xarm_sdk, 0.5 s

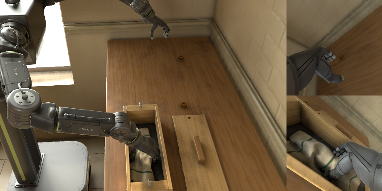R 531 -469 33, -11 13 -99, 99 2 -10, 57, tips 12 5 104, 18 74 105, 3 75 105, -11 74 103, -23 73 92. L 662 181 163, 0 1 -100, -99 -17 0, 57, tips 13 -4 104, 18 -74 105, 3 -74 105, -11 -75 102, -24 -76 91. Base. Camera 474 -1210 893, 6 78 -62, 100 -8 0
right.set_servo_cartesian([531.2, -468.6, 33.2, -173.9, -7.3, 90.5])
right.set_gripper_position(603)
right.move_thumb(12.3, 4.8, 104.3)
right.move_index(17.9, 73.7, 105.3)
right.move_middle(3.2, 75.4, 105.1)
right.move_ring(-10.6, 73.6, 102.5)
right.move_little(-23.0, 73.1, 91.9)
left.set_servo_cartesian([662.0, 180.5, 163.3, -179.8, 0.3, -80.4])
left.set_gripper_position(605)
left.move_thumb(12.7, -4.3, 104.1)
left.move_index(17.9, -74.5, 105.1)
left.move_middle(3.3, -74.2, 105.1)
left.move_ring(-10.9, -74.8, 102.5)
left.move_little(-23.5, -76.5, 91.1)
base.move(0.0, 0.0, 0.0)

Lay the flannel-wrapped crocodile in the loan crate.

right.set_servo_cartesian([531.5, -472.2, 69.7, -173.9, -7.1, 90.5])
right.set_gripper_position(587)
right.move_thumb(12.2, 4.6, 104.1)
right.move_index(17.8, 73.7, 104.9)
right.move_middle(3.2, 73.8, 105.1)
right.move_ring(-10.5, 74.1, 102.5)
right.move_little(-23.0, 75.4, 91.8)
left.set_servo_cartesian([661.9, 180.6, 163.4, -179.8, 0.3, -80.4])
left.set_gripper_position(611)
left.move_thumb(12.8, -4.3, 104.1)
left.move_index(18.0, -74.6, 104.7)
left.move_little(-23.3, -75.6, 92.0)
base.move(0.0, -0.1, 0.0)
